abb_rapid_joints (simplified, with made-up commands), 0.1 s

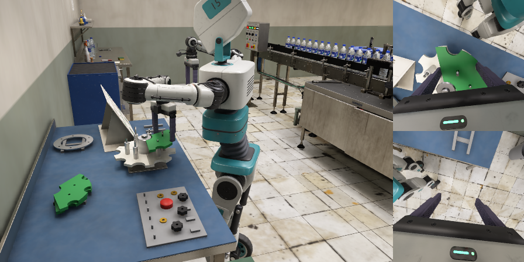R joints 118 78 -94 114 -75 109 -3, 360 -380 259, 0 0 -100, 66 -75 0, 108. L joints 104 48 -101 136 96 -83 -26, 301 160 136, 0 0 -100, -91 41 0, 107. Torso joints 404. Base. Camera -283 1383 699, 30 -88 -37, -94 -33 1
T_ROB_R: MoveAbsJ [117.7,77.6,-93.9,113.7,-74.9,108.6,-2.6], v10, fine, tool0;
T_ROB_R: g_MoveTo 108.0;
T_ROB_L: MoveAbsJ [104.3,47.7,-100.9,136.4,96.4,-82.9,-26.5], v10, fine, tool0;
T_ROB_L: g_MoveTo 107.5;
Set_torso [403.7];
Set_base [0.0,0.0,0.0];

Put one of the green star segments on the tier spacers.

T_ROB_L: MoveAbsJ [104.3,47.6,-101.0,136.4,96.3,-82.9,-26.4], v20, fine, tool0;
T_ROB_L: g_MoveTo 121.8;
